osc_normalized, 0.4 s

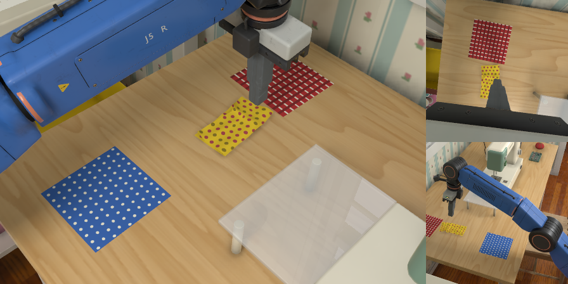R 118 -1009 79, 6 -12 -99, -100 -2 -5, 0. Camera -257 -545 615, 48 -47 -74, -68 -73 2

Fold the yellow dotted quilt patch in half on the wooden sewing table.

[0.097, -0.031, -0.275, 0.057, -0.039, -0.002, 1.00]
